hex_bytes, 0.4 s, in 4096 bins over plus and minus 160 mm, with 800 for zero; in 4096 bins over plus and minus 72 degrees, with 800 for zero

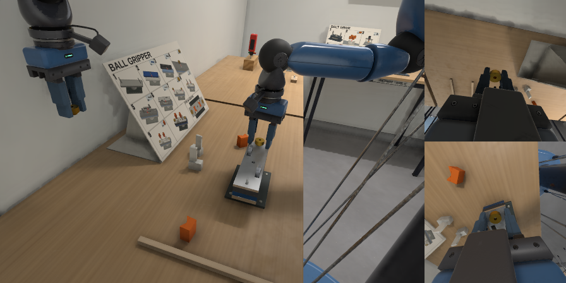R 152 332 557, 1 100 -1, 89 -1 -46, 39. L -278 217 456, 0 100 0, 33 0 95, 25. Base. Camera 426, 3 52 85, 100 -6 0

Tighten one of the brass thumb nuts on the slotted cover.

8047F48027F480A2CD94F800800800800800800CBA800800800
